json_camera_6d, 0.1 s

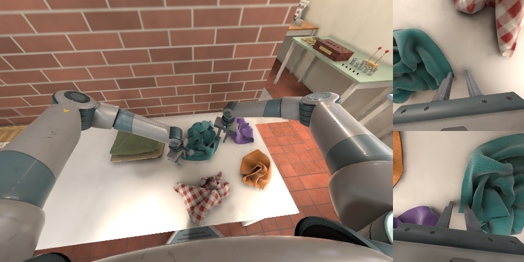R 160 53 921, -6 61 79, -92 -35 20, 33. L -87 170 826, 4 57 82, -44 75 -49, 38. Base. Head -7 51. Camera 1562, 0 -63 -78
{"right": {"position": [0.160, 0.053, 0.921], "rotation": [-0.397, 0.712, -0.579, -0.916, -0.349, 0.199], "gripper": 0.033}, "left": {"position": [-0.087, 0.170, 0.826], "rotation": [0.895, 0.347, -0.280, -0.445, 0.748, -0.493], "gripper": 0.038}, "base": [0.000, 0.000, 0.000], "head": [-0.114, 0.884]}

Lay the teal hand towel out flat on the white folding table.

{"right": {"position": [0.162, 0.058, 0.925], "rotation": [-0.398, 0.711, -0.580, -0.916, -0.343, 0.208], "gripper": 0.034}, "left": {"position": [-0.089, 0.172, 0.826], "rotation": [0.894, 0.348, -0.281, -0.445, 0.748, -0.492], "gripper": 0.038}, "base": [0.000, 0.000, 0.000], "head": [-0.114, 0.884]}
